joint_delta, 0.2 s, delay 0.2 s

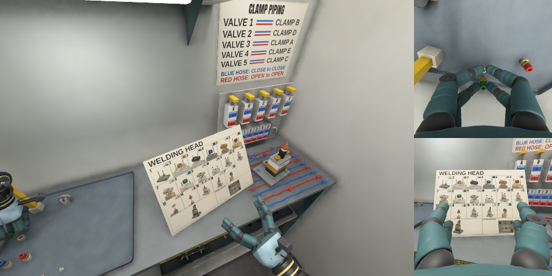R joints -38 37 -22 135 8 9 94, 357 -64 1012, 76 64 7, 64 -77 0, 112, tips 19 -66 131, 19 66 131, -19 66 131, -19 -66 131. L joints 83 105 -107 82 -99 73 -151, 227 690 911, -19 18 -97, -67 -74 -1, 2, tips 19 12 129, 19 -6 128, -19 -12 130, -19 14 130. Torso joints 757. Base. Camera 136 16 1469, 77 12 -62, 16 -99 0

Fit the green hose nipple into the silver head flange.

R502499497492499506500500t500500500i500500500m500500500r500500500 L498539537573480538528500t500501501i500499500m500507498r500493498 T504 B500500500
